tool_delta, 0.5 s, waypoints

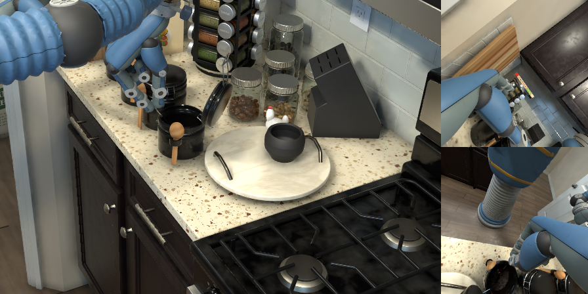R -115 835 1454, 32 94 9, -93 33 -14, 0, tips 27 63 198, 30 85 200, 11 72 101, -19 69 90. L -289 717 1665, 97 2 -22, -22 9 -97, 154, tips 26 17 196, 37 -167 199, 7 -168 200, -22 -169 194. Camera 1891, 3 55 84, 100 -5 0

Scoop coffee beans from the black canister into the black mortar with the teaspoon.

R499495523517496500501t505519493i503482492m500500500r500500500 L500500500500500500500
